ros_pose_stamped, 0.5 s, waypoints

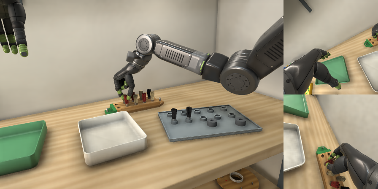R 613 -215 64, 0 0 -100, 95 30 0, 2, tips 15 34 124, 16 58 125, 6 45 63, -10 43 56, -22 42 51. L 580 109 288, 0 0 -100, -98 21 0, 96, tips 15 12 123, 21 -106 124, 4 -106 125, -13 -107 122, -28 -104 102. Camera 62 254 322, 66 -67 -33, -73 -68 -7
right_pose: {position: {x: 0.6125, y: -0.2154, z: 0.0638}, orientation: {x: -0.592, y: -0.806, z: -0.001, w: 0.000}}
right_gripper: {position: 0.0025}
right_thumb: {thumb_x: 0.0154, thumb_y: 0.0340, thumb_z: 0.1238}
right_index: {index_x: 0.0157, index_y: 0.0582, index_z: 0.1253}
right_middle: {middle_x: 0.0063, middle_y: 0.0447, middle_z: 0.0627}
right_ring: {ring_x: -0.0099, ring_y: 0.0431, ring_z: 0.0558}
right_little: {little_x: -0.0219, little_y: 0.0419, little_z: 0.0505}
left_pose: {position: {x: 0.5799, y: 0.1093, z: 0.2877}, orientation: {x: -0.627, y: 0.779, z: -0.001, w: 0.001}}
left_gripper: {position: 0.0960}
left_thumb: {thumb_x: 0.0150, thumb_y: 0.0120, thumb_z: 0.1231}
left_index: {index_x: 0.0211, index_y: -0.1056, index_z: 0.1242}
left_middle: {middle_x: 0.0040, middle_y: -0.1062, middle_z: 0.1253}
left_ring: {ring_x: -0.0126, ring_y: -0.1069, ring_z: 0.1215}
left_little: {little_x: -0.0281, little_y: -0.1044, little_z: 0.1022}

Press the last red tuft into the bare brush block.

right_pose: {position: {x: 0.6121, y: -0.2151, z: 0.0550}, orientation: {x: -0.592, y: -0.806, z: -0.001, w: 0.000}}
right_gripper: {position: 0.0000}
right_thumb: {thumb_x: 0.0173, thumb_y: 0.0522, thumb_z: 0.1174}
right_index: {index_x: 0.0187, index_y: 0.0393, index_z: 0.1173}
right_middle: {middle_x: 0.0062, middle_y: 0.0447, middle_z: 0.0630}
right_ring: {ring_x: -0.0104, ring_y: 0.0426, ring_z: 0.0555}
right_little: {little_x: -0.0211, little_y: 0.0410, little_z: 0.0511}
left_pose: {position: {x: 0.5796, y: 0.1093, z: 0.2878}, orientation: {x: -0.626, y: 0.780, z: 0.000, w: 0.001}}
